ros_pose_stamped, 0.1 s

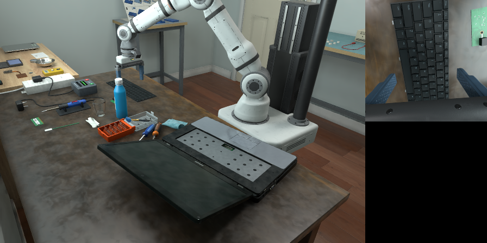R 415 -452 55, 0 1 -100, 99 11 0, 110. Base. Camera 945 730 546, -51 -71 -49, -82 57 2
pose: {position: {x: 0.4154, y: -0.4522, z: 0.0553}, orientation: {x: -0.666, y: -0.746, z: -0.003, w: 0.004}}
gripper: {position: 0.1100}
base: {forward: 0.0000, left: 0.0000, turn_left: 0.000}

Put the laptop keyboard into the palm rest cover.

pose: {position: {x: 0.4163, y: -0.4621, z: 0.0438}, orientation: {x: -0.669, y: -0.743, z: 0.000, w: -0.001}}
base: {forward: 0.0001, left: 0.0000, turn_left: 0.000}
